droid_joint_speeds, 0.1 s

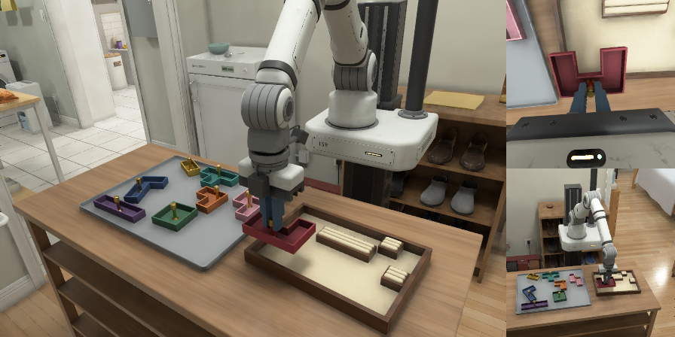R joints -8 41 88 0 51 11, 657 87 974, -1 0 -100, 4 100 0, 13. Torso joints 555. Base. Camera 1131 409 1378, -71 -54 -45, -58 81 -6

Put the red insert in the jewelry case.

[-0.31, 0.10, -0.20, 0.02, 0.10, 0.34, 0.94, 0.000, 0.000, 0.000, 0.00]
